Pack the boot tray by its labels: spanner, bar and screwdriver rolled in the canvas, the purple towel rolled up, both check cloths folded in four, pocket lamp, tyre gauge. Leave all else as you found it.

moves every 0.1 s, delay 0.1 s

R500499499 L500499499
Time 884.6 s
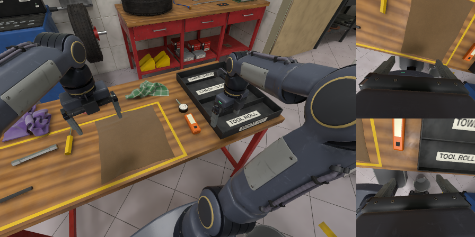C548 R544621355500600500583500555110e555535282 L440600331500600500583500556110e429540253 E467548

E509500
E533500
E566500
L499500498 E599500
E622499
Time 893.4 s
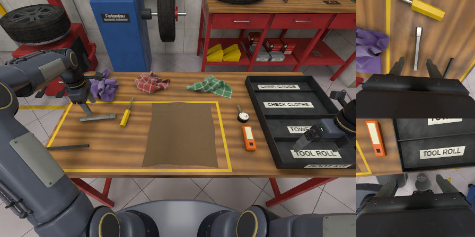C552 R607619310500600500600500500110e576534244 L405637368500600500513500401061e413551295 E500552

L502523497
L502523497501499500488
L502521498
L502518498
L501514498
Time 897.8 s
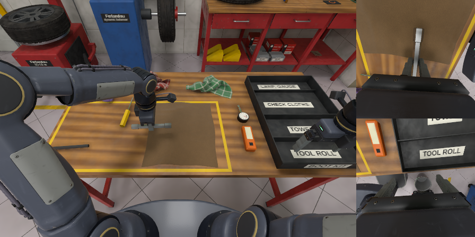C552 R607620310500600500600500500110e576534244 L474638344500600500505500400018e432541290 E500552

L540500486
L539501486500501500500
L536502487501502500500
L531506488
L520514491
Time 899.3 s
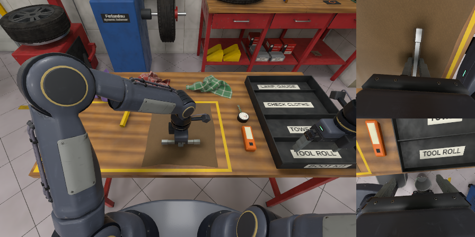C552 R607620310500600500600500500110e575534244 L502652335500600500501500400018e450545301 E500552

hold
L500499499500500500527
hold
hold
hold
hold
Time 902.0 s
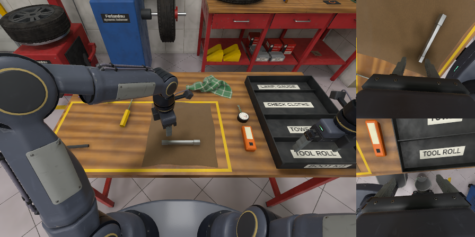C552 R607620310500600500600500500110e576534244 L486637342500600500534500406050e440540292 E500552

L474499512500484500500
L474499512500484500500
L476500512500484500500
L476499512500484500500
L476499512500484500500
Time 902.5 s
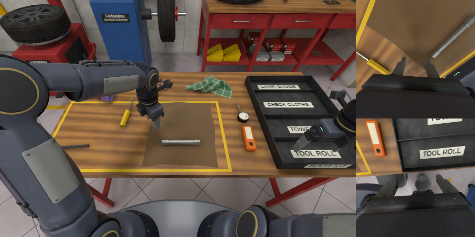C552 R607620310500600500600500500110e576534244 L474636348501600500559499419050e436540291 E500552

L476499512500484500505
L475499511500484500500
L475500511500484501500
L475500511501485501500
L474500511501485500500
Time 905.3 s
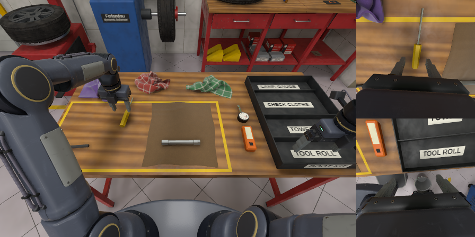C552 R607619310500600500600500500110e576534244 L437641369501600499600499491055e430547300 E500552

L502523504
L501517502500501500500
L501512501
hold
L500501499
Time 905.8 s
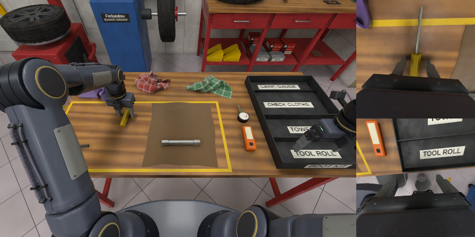C552 R607619310500600500600500500110e576534244 L438653371500600500599500490051e431552306 E500552

L500499499500500500460
L500499499500500500460
L500499499500500500460
hold
L500500499500500500465
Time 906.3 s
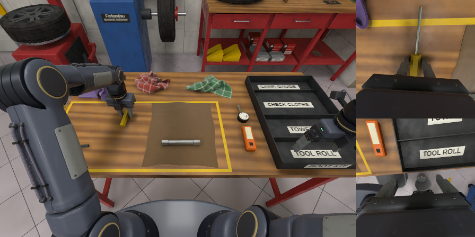C552 R607619310500600500600500500110e576534244 L438653371500600500599500490028e432552306 E500552

hold
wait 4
L500489499
L500478499
L502470499
L504468498501501500500
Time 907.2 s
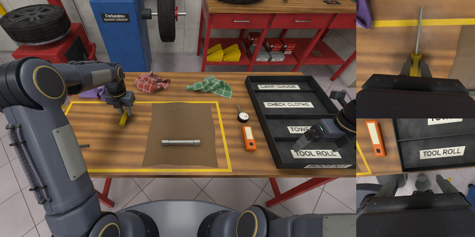C552 R607620310500600500600500500110e576534244 L439651371500600499599500490024e432550304 E500552

L510476494500507500500
L517485491500513500500
L521493489500516500500
L523497488500518500500
L525498487500518500500
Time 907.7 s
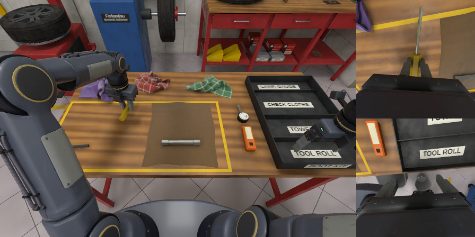C552 R607619310500600500600500500110e576534244 L446638368500600500596500474024e432546299 E500552

L525499487500518500500
L525499487500518500500
L525499487500518500500
L525499487500517500500
L524499486500517499500
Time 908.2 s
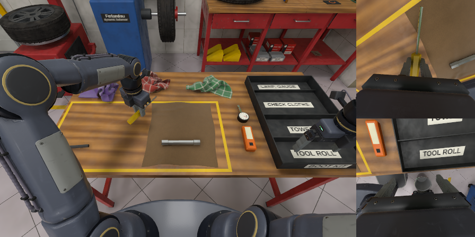C552 R607619310500600500600500500110e576534244 L458638362500600500584500445024e435544296 E500552

L524499486500518499500
L523499487500518500500
L524499486500518500500
L524499486500517500500
L524499486500517500500
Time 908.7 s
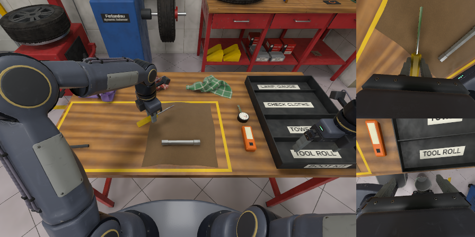C552 R607620310500600500600500500110e576534244 L472638355500600500560500420024e437543295 E500552

L525499487500517500500
L525499487500518500500
L524499487500518500500
L523499487500517500500
L523499488500517499500
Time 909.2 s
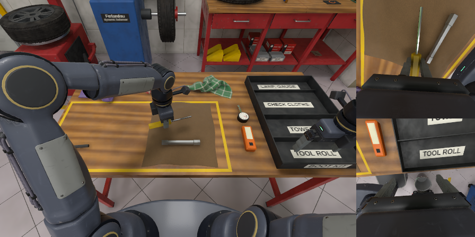C552 R607620310500600500600500500110e575534244 L487638348500600500527500404024e441542296 E500552

L522503489500516499500
L518510491500513500500
L511518494500508500500
L505523496
L501521498
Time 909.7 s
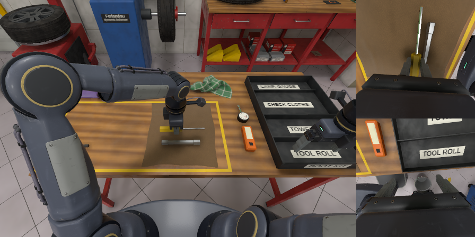C552 R607620310500600500600500500110e575534244 L497642343500600499501499400024e445544299 E500552

L500516499
L499510499
L498507499
L499506499
L499506500
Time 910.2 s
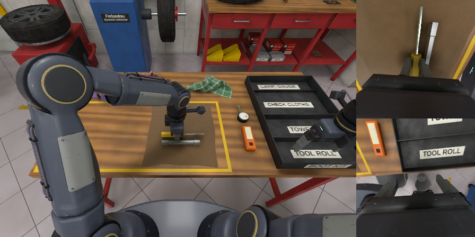C552 R607620310500600500600500500110e575534244 L498651342500600500501500400024e447547303 E500552

hold
L499500499
hold
hold
L500500500500500500515
L500500501500500500509
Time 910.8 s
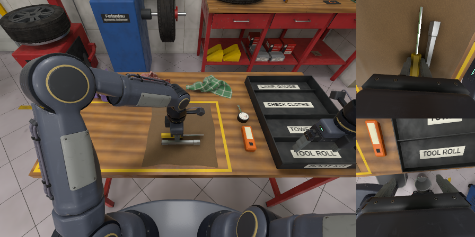C552 R607620310500600500600500500110e575534244 L498653342500600500501500400024e448547304 E500552

hold
L499499500
hold
hold
hold
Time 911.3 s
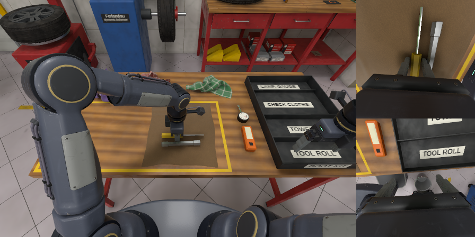C552 R607620310500600500600500500110e575534244 L498653343500600500501500400033e448548304 E500552

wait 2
L499489499
L499478499
L497470499
L492469498
L481476497
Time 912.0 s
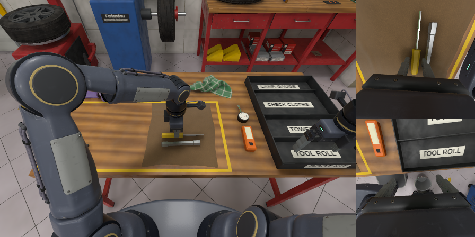C552 R607620310500600500600500500110e575534244 L497643343500600500501500400033e446545300 E500552

L470486497500500500505
L462495496
L459498494500499500503
L457499494
L458499494500499500500
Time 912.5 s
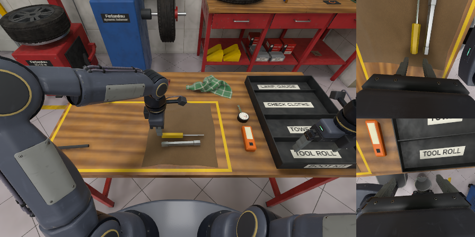C552 R607620310500600500600500500110e576534244 L479638341501600500502500400038e435540291 E500552

L458500494
L459500493
L459500493500499501500
L458500494500499501503
L458500495500499500500
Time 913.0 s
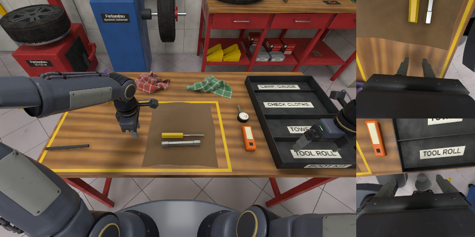C552 R607619310500600500600500500110e576534244 L456638338500600500503500400036e425538280 E500552

L458500494500499500504
L458500493
L458500493
L460500494500499500500
L460500495
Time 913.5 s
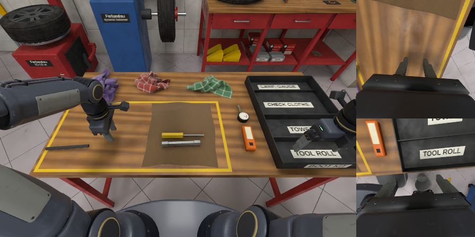C552 R607619310500600500600500500110e576534244 L433638335501600500505500400040e419537271 E500552

L459500495
L459500495500499501503
L458500494
L458500494500499500504
L458499494
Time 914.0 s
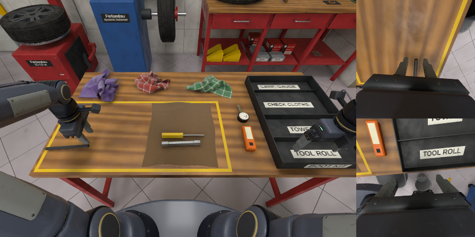C552 R607619310500600500600500500110e576534244 L412639332500600500506500400040e417537267 E500552

L460499494
L464499494500499501500
L467499495
L475499497
L483498498
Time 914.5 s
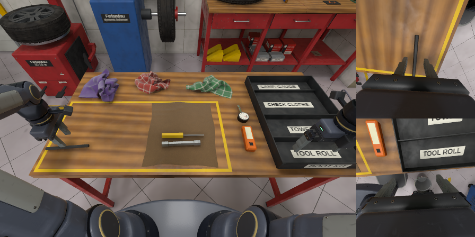C552 R607619310500600500600500500110e576534244 L390638329500600500508500400044e414539267 E500552

L492499498
hold
hold
L500499499
L500500499
L499506499
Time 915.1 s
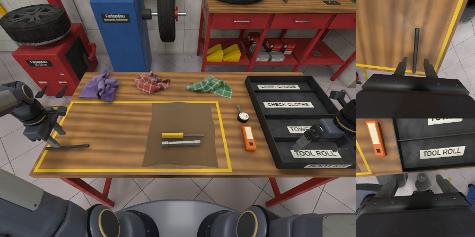C552 R607619310500600500600500500110e576534244 L387638329500600500507500400044e413539268 E500552

L498513499500499500503
L498520499
L499524499500500500497
L500523500
L500520501500500500496
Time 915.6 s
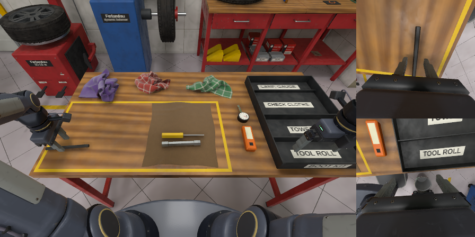C552 R607619310500600500600500500110e576534244 L386648329500600499508499400046e411541272 E500552

L500515500
L500509499
L500504498
hold
hold
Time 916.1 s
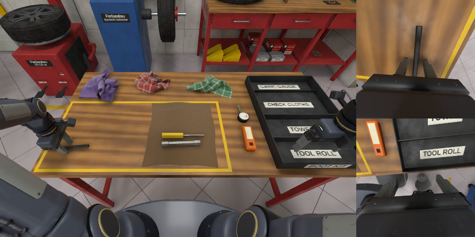C552 R607619310500600500600500500110e576534244 L386654329500600499508499400040e409543276 E500552

L500500499500500500460
hold
hold
hold
hold
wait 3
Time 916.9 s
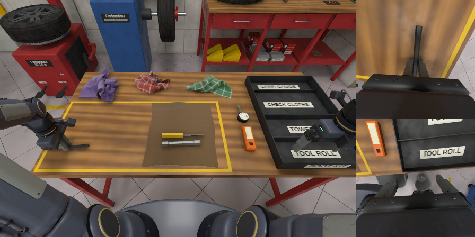C552 R607619310500600500600500500110e576534244 L386654329500600499508499400013e409543276 E500552

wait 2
L500489499
L501477499
L503466499501500500500
L506463498
L515470500
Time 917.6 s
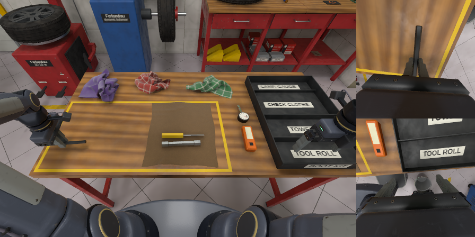C552 R607619310500600500600500500110e576534244 L387644329500600500508500400013e412541271 E500552

L524482501
L533491501
L540496502500501500500
L543498502
L544498501
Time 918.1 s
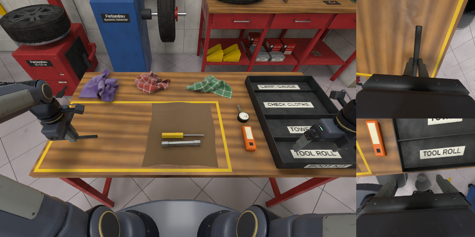C552 R607619310500600500600500500110e576534244 L403637330500600500507500400013e416537265 E500552

L544499501
L544499502500501499500
L544499503
L544499503500501500500
L544500503
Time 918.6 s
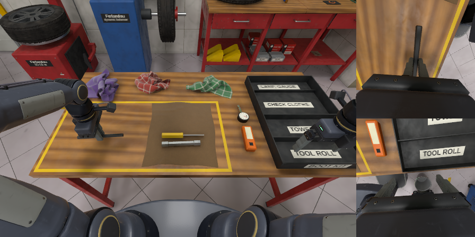C552 R607619310500600500600500500110e576534244 L428637332500600500507500400013e418536266 E500552

L546500503
L545499502500501499500
L542498502
L542498502
L542499502501501500500
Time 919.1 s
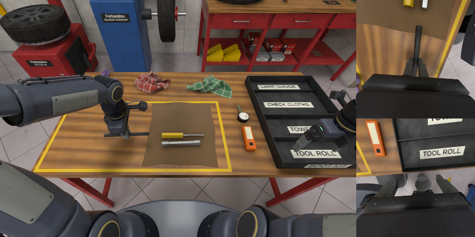C552 R607619310500600500600500500110e576534244 L452637334500600499505499400013e422537273 E500552

L543499502
L543498502500501499500
L544498502
L544499503500501500500
L544499503
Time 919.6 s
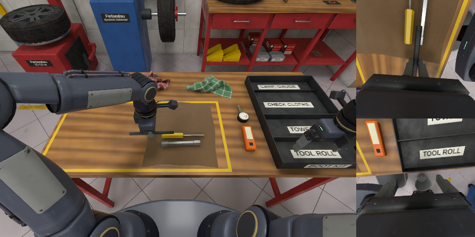C552 R607619310500600500600500500110e576534244 L476636336500600499504499400013e429538284 E500552

L543499501
L542500501500501499500
L538503502
L526510501
L513518499
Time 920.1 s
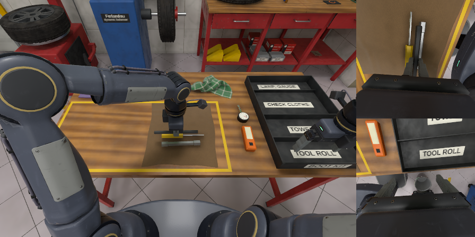C552 R607620310500600500600500500110e575534244 L499638337500600499502499400013e442542295 E500552

L504519499
L501516500
L500511500
L499507500
L499505499
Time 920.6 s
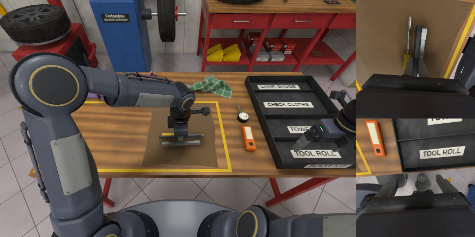C552 R607620310500600500600500500110e575534244 L501647337500600499502499400013e447545300 E500552

L499505499
hold
hold
hold
hold
L499499500500500500515
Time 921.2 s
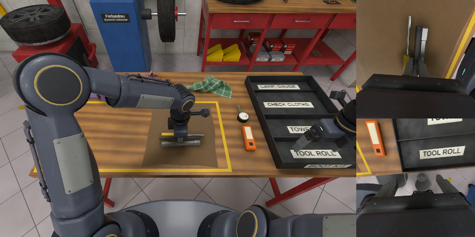C552 R607620310500600500600500500110e575534244 L501649337500600500502499400013e447545301 E500552

L499498501500500500540
L499498500500500500540
L499498499500501500540
L499498499500501500540
L499499500500500500540
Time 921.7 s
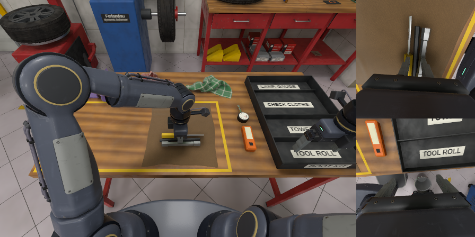C552 R607620310500600500600500500110e575534244 L501648338500600499502499400037e447545301 E500552

L499499500500500500533
hold
hold
hold
L498502499
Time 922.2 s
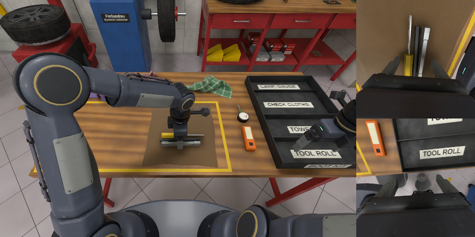C552 R607620310500600500600500500110e575534244 L501648338500600499502499400085e447545301 E500552

L495505498501500500497
L493509498
L492510499
L493507500500501500500
L495504500500501500497
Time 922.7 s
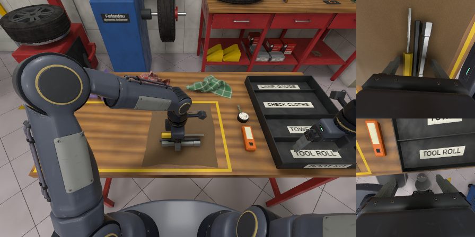C552 R607620310500600500600500500110e575534244 L498652338500600500501500400082e447546302 E500552

hold
L499500500500500500497
L499500501
L499500501500500500497
L500499501
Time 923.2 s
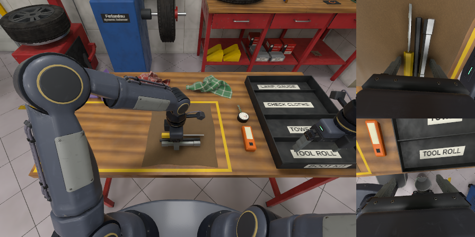C552 R607620310500600500600500500110e575534244 L497653338500600500501500400074e446546302 E500552

L500499501500500499497
L499499501
L499499501500500500497
hold
L499499499500500500497
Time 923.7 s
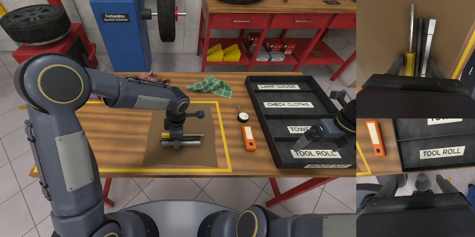C552 R607620310500600500600500500110e575534244 L497653339500600499501499400068e446547303 E500552

L499499499
L499499500500500500497
hold
L500500499500500500497
hold
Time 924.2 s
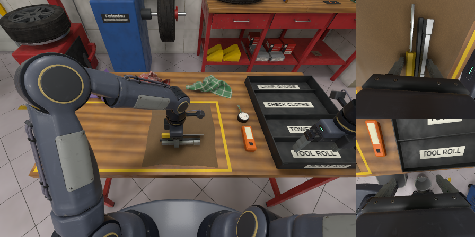C552 R607620310500600500600500500110e575534244 L497652339500600499501499400059e446547303 E500552

L499499499501500500497
hold
L499499499500500500497
hold
hold
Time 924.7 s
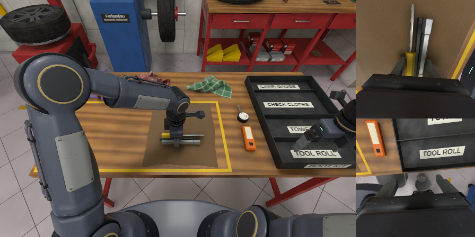C552 R607620310500600500600500500110e575534244 L497652339500600500501500400054e446547303 E500552

L499500500500500500518
hold
hold
hold
hold
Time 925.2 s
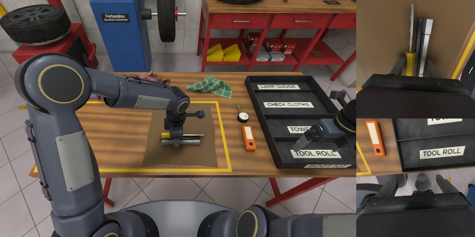C552 R607620310500600500600500500110e575534244 L497652339500600499501499400057e446547303 E500552

L500499499
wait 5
L498500499
hold
hold
hold
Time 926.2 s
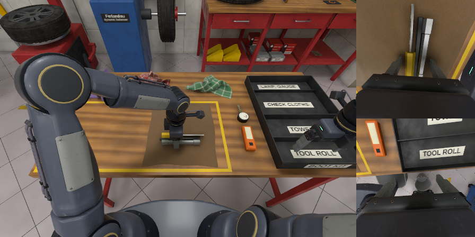C552 R607620310500600500600500500110e575534244 L497653339500600499501499400072e446547303 E500552

R492501499500500500496 L499489499
R484504499500500500490 L499479499500499500503
R476505500 L497474497500497500500
R471505500500500500484 L496476495500494500495
R470505500 L493485492500489500500
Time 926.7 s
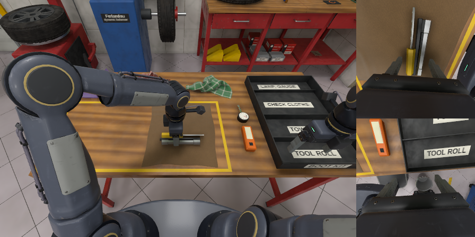C552 R601621310500600500600500500100e575534242 L497645339500600500503500400072e444544299 E500552

R470506500500500500493 L491494489500485500489
R470506500 L490499489500483500500
R469506501501500500493 L489500490500482500485
R469506500 L489501489500482500500
R470507499500500500493 L489501489500482500497
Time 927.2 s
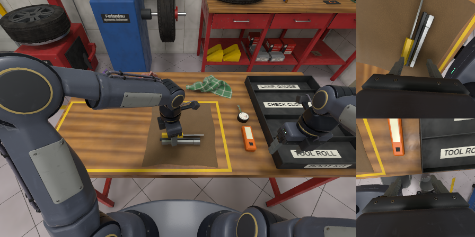C552 R584625311500600500600500500079e575534240 L492642334500600500530500405060e441540292 E500552

R470507499 L489500488500482500500
R471506499500500501494 L489500488500483500497
R470506500 L489500488500483500500
R471506501500500500493 L489500489500483500496
R470506501 L489501489500482500500
